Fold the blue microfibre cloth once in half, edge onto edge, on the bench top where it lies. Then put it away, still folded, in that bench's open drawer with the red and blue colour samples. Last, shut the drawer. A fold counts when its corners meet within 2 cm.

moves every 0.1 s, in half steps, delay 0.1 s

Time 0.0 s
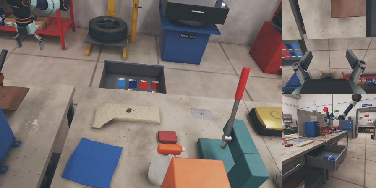C541 R378643482500600500400500501096e396608553

hold
B502500501
B508501504
B516503508
B525505513
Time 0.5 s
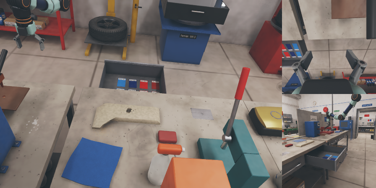C541 R380643478500600500400500500096e397608549

B532506517
B539507520
B546508524
B551509527
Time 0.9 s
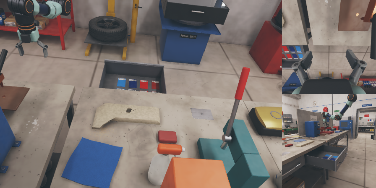C541 R391643460500600500400500494096e404608532

B556511529
B561512531
B563512533
B566513535
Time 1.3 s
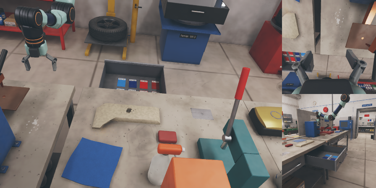C541 R411643433500600500401500484096e417608505

B568514535
B569513535
B569513536
B567513536
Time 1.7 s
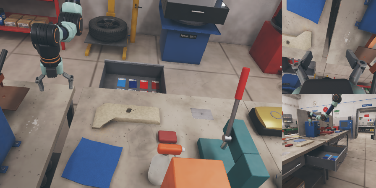C541 R437643403500600500404500473096e435608476

B564513533
B561512531
B558511530
B553510528
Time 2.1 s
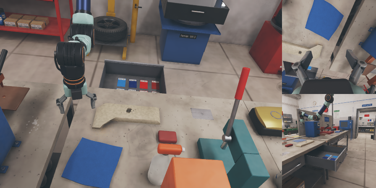C541 R460643382500600500406500465096e449608458

B547509525
B542508522
B534506518
B527504514
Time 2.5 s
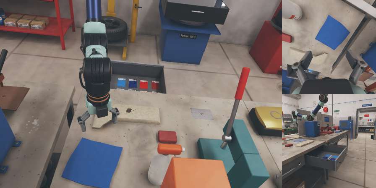C541 R482643365500600500409500458096e467608437

B519503510
B509503506
hold
hold
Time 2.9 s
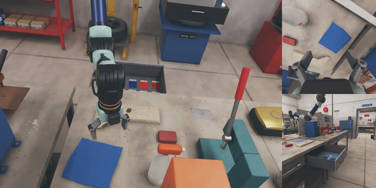C541 R488643362500600500410500456096e472608433

hold
hold
hold
R500506500e500506500
R500520500e500520500
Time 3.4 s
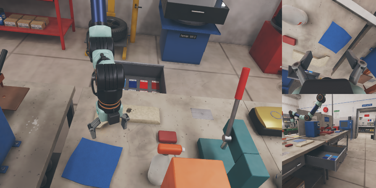C541 R487644362500600500410500456096e472609433

R500538500e500534500
R500548500e499542502
R500550500e499544502
R500542500e500542500
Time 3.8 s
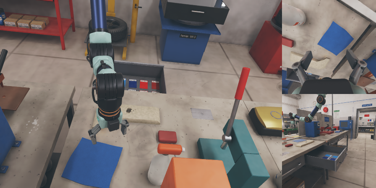C541 R487654362500600500410500456096e472617433

R500534500e501540498
R500520500e501530498
hold
hold
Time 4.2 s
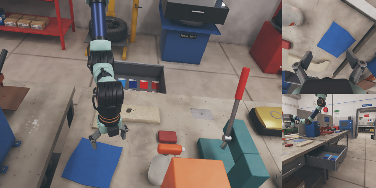C541 R487658362500600500410500456096e472623433

R500500500
hold
R500500500500500500485
R500516500500510500500
R500542500501524503500
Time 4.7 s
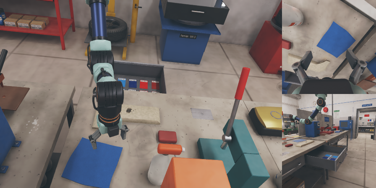C541 R487659361500600500409500459092e472623433

R500566500500536504500
R498580499498546503500
R497588501498552503500
R498590499499554506500
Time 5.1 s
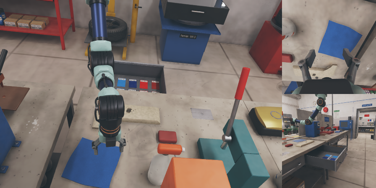C541 R487676361497600501400497491081e472625435

R500584500499550506500
R500582500498544503500
R499572502497528501500
R501560498
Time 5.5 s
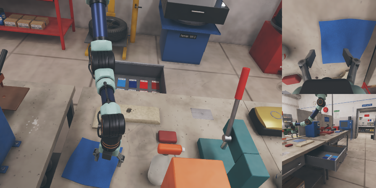C541 R487694362494600502403494522081e473623434

R501546498
R500532500
R500518500
hold
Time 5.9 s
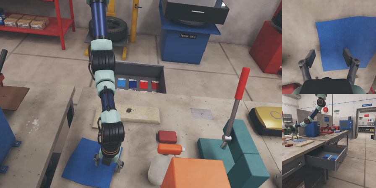C541 R487702362494600502403494522081e473621432

hold
hold
hold
R499502497
R499508497500502500500
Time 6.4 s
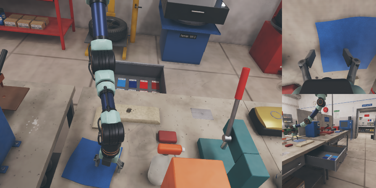C541 R487702361494600501403494522081e473621432

R499510497
R500512500
R499510497499502502500
R499508497
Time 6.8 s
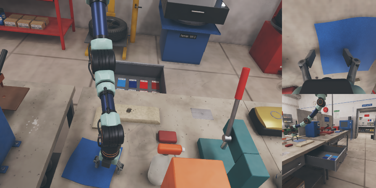C541 R487704361494600502403494523081e473620430

R500508500500500500500
R501510503
R500510500
R500500500
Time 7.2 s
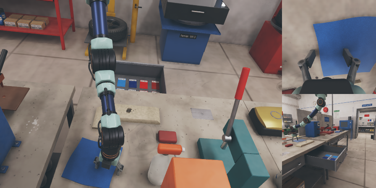C541 R487706361494600502403494523082e474618428

hold
R499500502
hold
hold
hold
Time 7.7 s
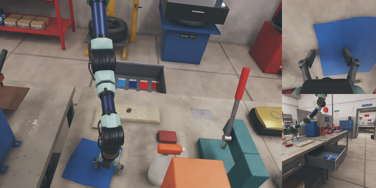C541 R487706361494600502403494524081e474618429

R492496502500500500479
R485492502501500503500
R486496503
hold
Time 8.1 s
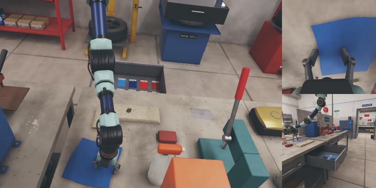C541 R485705361493600502403493524061e473620430

hold
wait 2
R496498502498500485500
R495492501492500470500
R493490503489500463497
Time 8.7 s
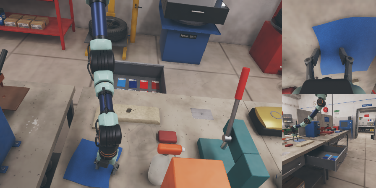C541 R484704361501600500403500524060e469624434

R496490502490500462490
R493492503490500462490
R493490500491500464505
R489482503497500486500
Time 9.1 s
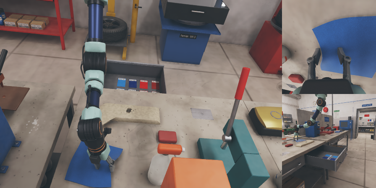C541 R483701362528596493407528523053e461630441

R484474504504500512500
R484474504507500527500
R479478504508500533500
R480482507510500534500
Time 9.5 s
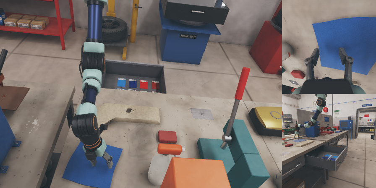C541 R479697363518598495405519523061e463630441

R479484504511500537500
R481496505508500530500
R485506502503500518500
R488522504502500504500
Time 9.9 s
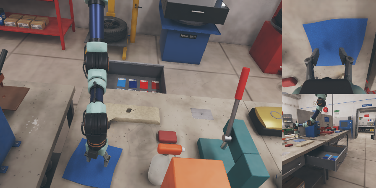C541 R475695364496600501403496524061e467628438

R492532502500500493500
R495522501
hold
hold
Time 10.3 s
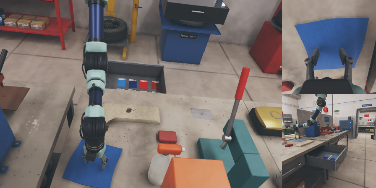C541 R474699364498600501403498524061e465628438

hold
R520508493500500500521
R540514487501500503500
R548514482
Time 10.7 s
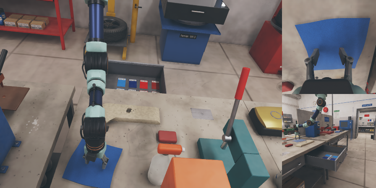C541 R477701363498600501403498524063e468626436

R543514484499500502500
R531510488499500502500
R523506493
hold
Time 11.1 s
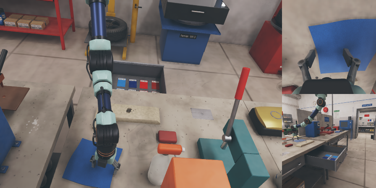C541 R485703360496600501403496524082e472620430

R503500499
hold
hold
R502506504500498500500
R507512509
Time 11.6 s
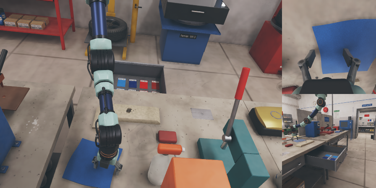C541 R486704360496600501403496524082e473620430

R506516506500498500500
R503514502
hold
R499504502
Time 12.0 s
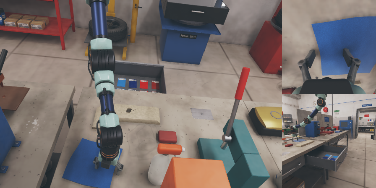C541 R487706361496600501403496522082e473619430

hold
hold
R496500502500500500477
R491498504
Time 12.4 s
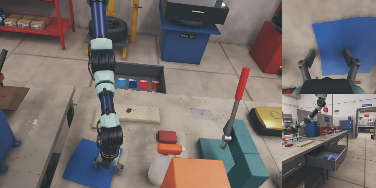C541 R487706361495600501403495522080e473620430

R486496503502500501500
R487500506
R492504505
R495504504500500500497
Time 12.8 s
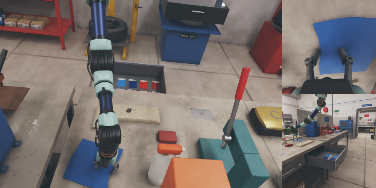C541 R485705361495600501403494522060e472621431

hold
hold
R498500503498500485500
R495494504493500468500
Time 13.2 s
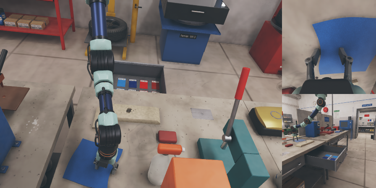C541 R485705361496600501403496522059e472621431

R492494505490500462500
R493494503491500460500
R492494505491500460500
R492494505492500463500
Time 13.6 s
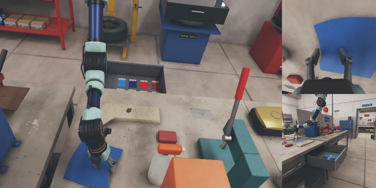C541 R483702362526596494406527522058e462629440

R495498504494500475500
hold
R502502501
hold
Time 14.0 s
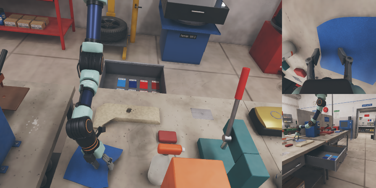C541 R482701362536593491409537521058e460630442

hold
R496502502500500493492
R491500504498500487500
R487488506502498504500
R487476506506498525500
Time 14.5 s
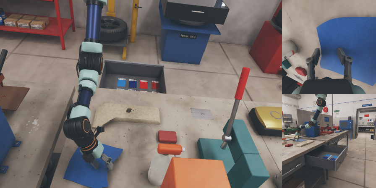C541 R481701362539591491411540521052e459631442

R488474504508500533500
R486478503509500536500
R485484502509500536500
R490492501506500522500
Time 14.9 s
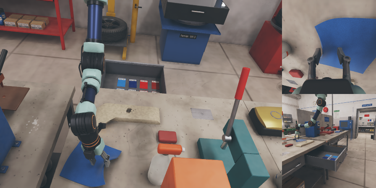C541 R478696363516599496404516522050e463630441

R497498501502500508500
hold
hold
hold
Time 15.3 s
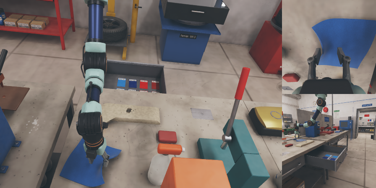C541 R477695363509600498403509522050e464629440

hold
hold
R495500501502500508500
R492502502504500516500
R492506502503500518500
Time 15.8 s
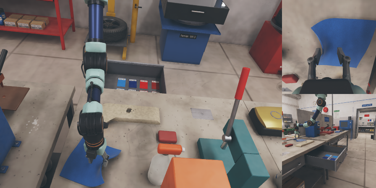C541 R476695363503600499402503522050e465629439

R490510501502500515500
R492516502501500505500
R495518501501500498500
R496514502
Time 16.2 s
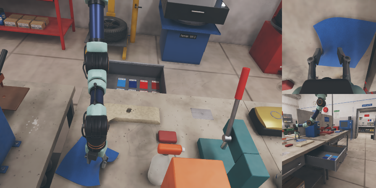C541 R474698364498600501402498522050e466628438

hold
hold
hold
R499502502496500484500
R497506501492500467500
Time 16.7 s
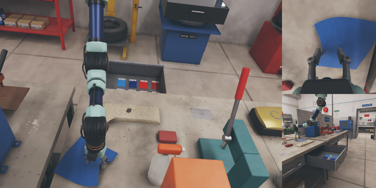C541 R475699364500600500402500522050e465629439

R495508501490500462500
R498508499490500462500
R497508501490500462500
R497508501491502464500
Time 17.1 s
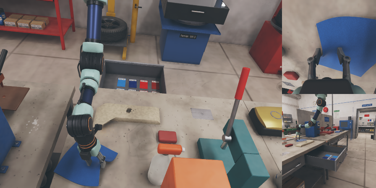C541 R474700364524597495405524521050e459631442

R498506499494502478500
R500504500498500492500
hold
hold
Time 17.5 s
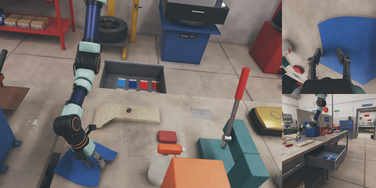C541 R474701364540591491411541520050e456632444

R503504502499500490490
R507504500497500482490
R510504499496500484490
R513502498497500486490
